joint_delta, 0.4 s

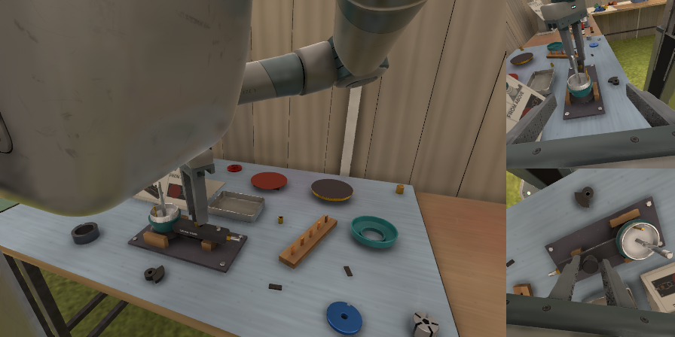R joints 73 -1 -110 120 -115 83 -22, 308 89 90, 0 -1 -100, 53 85 0, 39. L joints 56 87 -114 114 163 -43 42, 272 307 129, 0 -91 -41, -100 0 0, 128. Torso joints 870. Base. Camera -105 -228 431, 83 36 -42, 38 -92 -2

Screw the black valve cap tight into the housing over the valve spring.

R499500500499501500499492 B500500500
